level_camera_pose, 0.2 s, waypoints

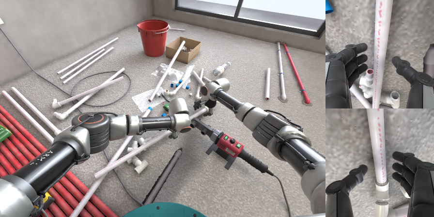R 249 712 622, -18 97 15, -57 -22 79, 47, tips 0 -32 145, 23 32 147, 0 32 147, -23 32 147. L 24 697 455, -19 97 14, 57 22 -79, 46, tips 0 33 145, 23 -31 147, 0 -31 147, -23 -31 147. Base. Head -5 48. Camera 758, 0 74 67, 100 0 0
R562678406482597515443478579047t500500500i500500500m500500500r500500500 L506674364481597514557522421046t500500500i500500500m500500500r500500500 B500500500 E500500

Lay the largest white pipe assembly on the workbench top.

R561681406483597515443478579047t500499500 L505678364482597514557522421047t500501500
